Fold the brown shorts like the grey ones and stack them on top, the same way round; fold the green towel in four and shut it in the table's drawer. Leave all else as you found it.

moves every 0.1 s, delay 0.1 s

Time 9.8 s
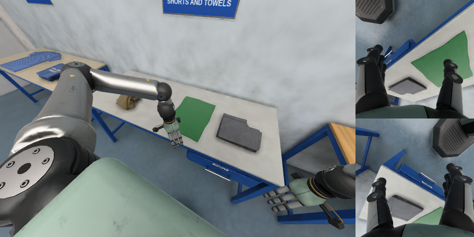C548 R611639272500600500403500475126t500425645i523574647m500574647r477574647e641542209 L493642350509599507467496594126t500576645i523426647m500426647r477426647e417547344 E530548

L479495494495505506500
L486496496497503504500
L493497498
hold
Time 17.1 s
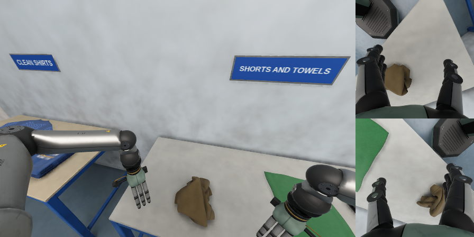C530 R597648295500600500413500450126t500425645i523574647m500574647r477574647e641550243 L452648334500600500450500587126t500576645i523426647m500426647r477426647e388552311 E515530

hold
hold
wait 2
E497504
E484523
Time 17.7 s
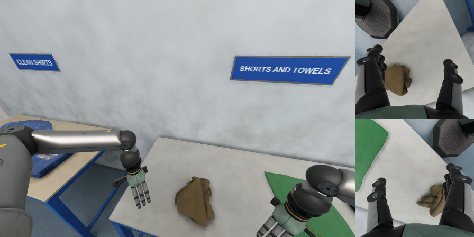C530 R597647295500600500413500450126t500425645i523574647m500574647r477574647e641550243 L452648334500600500450500587126t500576645i523426647m500426647r477426647e388552311 E515530

E465551
E450574
E447579
E459560
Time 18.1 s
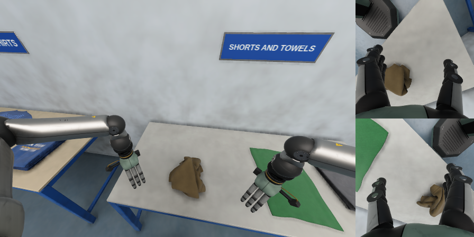C542 R586643311500600500421500438126t500425645i523574647m500574647r477574647e637545266 L437643329500600500438500578126t500576645i523426647m500426647r477426647e377547297 E506543

hold
hold
hold
hold
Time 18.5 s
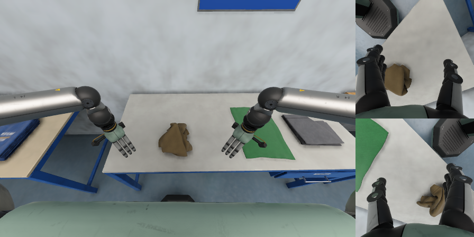C551 R576640322500600500428500430126t500425645i523574647m500574647r477574647e633542283 L427640324500600500430500571126t500576645i523426647m500426647r477426647e370544285 E500552

hold
hold
L502499499
L510499501500499500500t500496500i500504500m500504500r500504500e506495510
L519500503500498500500t500493500i500507500m500507500r500507500e514490519
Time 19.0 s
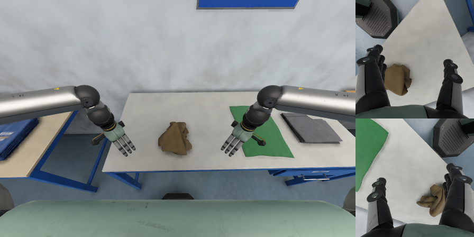C552 R576640323500600500429500430126t500425645i523574647m500574647r477574647e633542284 L428640324500600499429500571126t500575645i523427647m500427647r477427647e371544287 E500552

L525499505500497500500t500490500i500510500m500510500r500510500
L528499505500496500500t500489500i500510500m500510500r500510500
L532499505500496500500t500491500i500511500m500511500r500511500
L535499505500496500500t500492500i500511500m500511500r500511500e528494528
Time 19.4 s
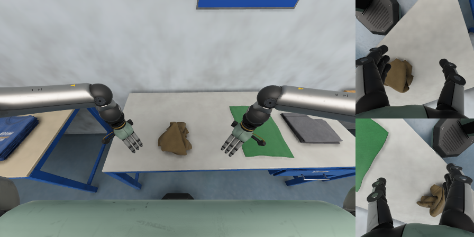C552 R576640323500600500429500430126t500425645i523574647m500574647r477574647e632542283 L440640327500600499426500567106t500563645i523440647m500440647r477440647e380542297 E500552

L537499505500495500500t500494500i500511500m500511500r500511500e531489528
L539499506501495500500t500494500i500511500m500511500r500511500e533493527
L540499506501495500500t500493500i500511500m500511500r500511500e534499525
L541499506500494499500t500492499i500511500m500511500r500511500e536501523
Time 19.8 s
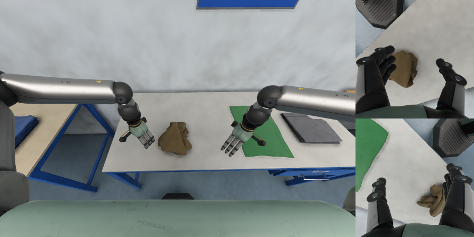C552 R576640323500600500429500430126t500425645i523574647m500574647r477574647e632542283 L457640330499600500421499561086t500556646i523453647m500453647r477453647e394539309 E500552

L542499506500494499500t500491499i500510500m500510500r500510500
L543499506500494500500t500491500i500505500m500505500r500505500
L542500505500494500500t500490500i500503500m500503500r500503500e541498518
L542501505500493499500t500490500e543493515
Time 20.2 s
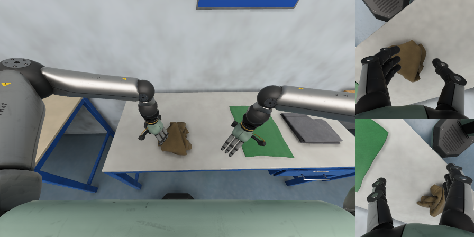C552 R576640322500600500429500430126t500425645i523574647m500574647r477574647e632542283 L474640332499600500416500554070t500548645i523461647m500461647r477461647e407540316 E500552

L541504504500491499500t500495499i500505499m500505499r500505499e540499512
L540508503501490500500t500501500i500501500m500501500r500501500
L539513503500490500500t500499500
L537517504500490499500t500496500i500501500m500501500r500501500
